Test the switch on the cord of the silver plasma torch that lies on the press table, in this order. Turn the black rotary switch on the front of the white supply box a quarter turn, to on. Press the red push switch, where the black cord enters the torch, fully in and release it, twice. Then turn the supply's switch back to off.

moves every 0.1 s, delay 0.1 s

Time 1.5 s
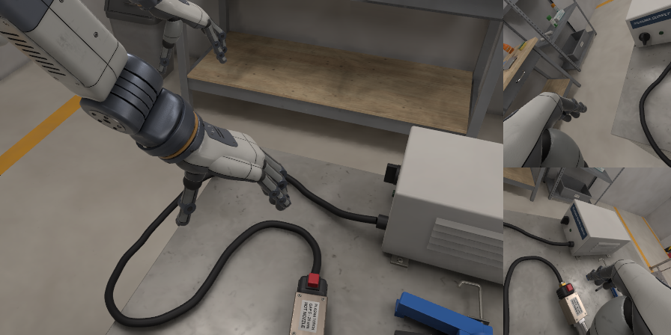C540 R495608362500600500591500541096t515488623i521606624m504606625r487607622l472604602e447504327 L475612460500600500409500459096t515512623i521394624m504394625r487393622l472396602e403588491

hold
Rt507504501i500503499m500501500
Rt537526501i501509496m500509499r500504499
Rt558557487i503525486m500522495r499513495l497504497
Rt550582467i505530479m500539483r497528485l494509493
Rt510588453i505528478m500535479r496531480l490516486
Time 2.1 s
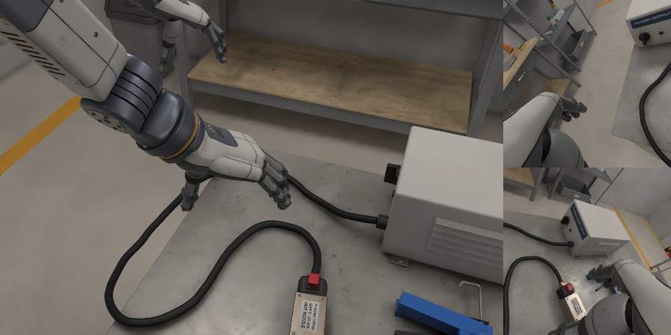C540 R495608362500600500591500541089t552512624i522615620m504617624r487612620l471605602e447504327 L475612460500600500409500459096t515512623i521394624m504394625r487393622l472396602e403588491

Rt485561464i503516485r496521484l491516485
Ri501505495m501509491l494508492
Rt489509496i500501499m501501499r499502498
Rt494498506i501490509m500477516r500489509l499499501
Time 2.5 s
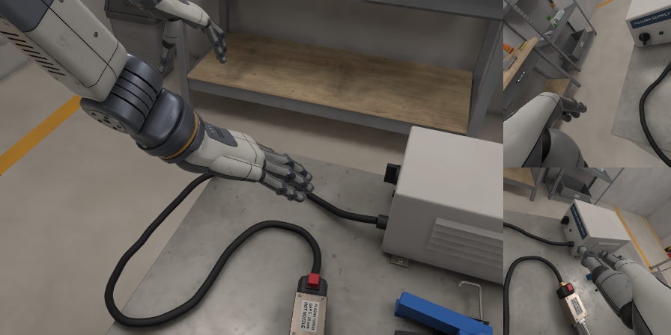C540 R495608362500600500591500541032t561600576i527641600m504652603r483642600l462619591e447504327 L475612460500600500409500459096t515512623i521394624m504394625r487393622l472396602e403588491

Rt491489513i502484513m500419519r503442521l503475513
Rt483483516i502473518m501394480r507402494l512434505
Rt477484511m501419443r507413451l516423471
Rt482489505i501487507r505456440l510449452
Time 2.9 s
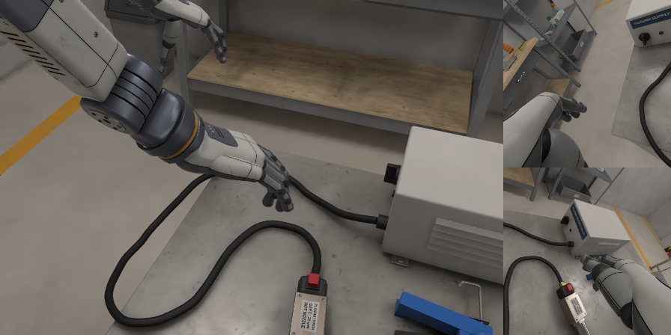C540 R495608362500600500591500541000t546588592i529619617m505553607r487560612l471569604e447504327 L475612460500600500409500459096t515512623i521394624m504394625r487393622l472396602e403588491

Rt492493502i500494503l507485462
Rt498497499m500501493
Rt500497501r500500496l501501495
Rt499498500r500500498l501500498
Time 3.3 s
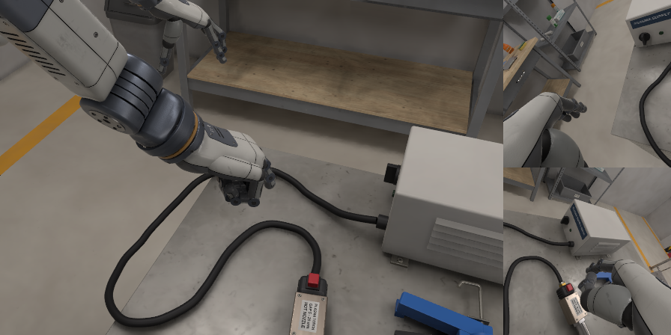C540 R495608362500600500591500541000t533580594i529610621m505540565r490538560l478537558e447504327 L475612460500600500409500459096t515512623i521394624m504394625r487393622l472396602e403588491

Rl500500498e495504496
Rl500500498e492507494
Re492507494
Rl500501499e491506494
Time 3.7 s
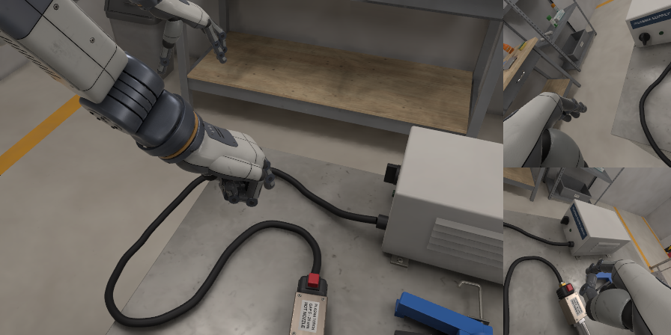C540 R495609362500600500591500541000t533578594i529610621m505540564r490538559l478537555e444506325 L475612460500600500409500459096t515512623i521394624m504394625r487393622l472396602e403588491

R500500501
R505499508499500499500e502506499
R512498517498501498500
R518498528497501496500
